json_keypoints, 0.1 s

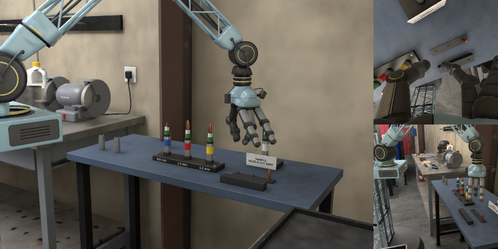R 694 -357 136, 2 0 -100, -27 -96 -1, 24, tips 0 -25 176, 30 124 158, 0 22 178, -30 123 158. Camera -339 -1160 449, 68 70 -20, 72 -69 0
{"arm": {"points": [691.0, -356.9, 255.7, 699.4, -335.8, 135.8, 687.7, -378.0, 135.6], "thumb": [0.0, -24.8, 175.8], "index": [30.3, 123.8, 157.7], "middle": [0.0, 22.3, 177.8], "ring": [-30.3, 123.3, 158.3]}}

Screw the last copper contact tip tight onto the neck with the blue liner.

{"arm": {"points": [691.8, -379.4, 247.7, 693.5, -358.4, 127.5, 699.9, -402.0, 128.1], "thumb": [0.0, -24.3, 175.9], "index": [30.3, 123.9, 157.5], "middle": [0.0, 22.2, 177.7], "ring": [-30.3, 124.9, 156.7]}}
